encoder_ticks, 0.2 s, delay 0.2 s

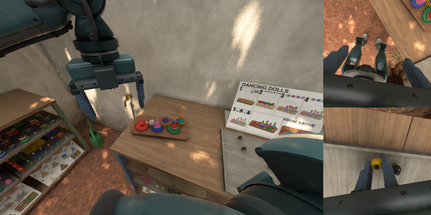R joints 78 117 -129 55 128 -56 37, -28 -764 31, 0 0 -100, -92 39 0, 20. L joints 110 12 -75 97 -67 106 -89, 352 -14 376, 0 0 -100, 0 -100 0, 110. Torso joints 470. Base. Camera 109 -33 550, 72 -30 -62, -39 -92 0
2940,3376,585,2673,3502,1414,2472,20,3300,2180,1197,3146,1281,3252,1032,110,470,0,0,2048

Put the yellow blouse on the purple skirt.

2805,3438,764,2790,3452,1380,2502,13,3300,2180,1197,3146,1281,3252,1032,110,470,0,0,2048
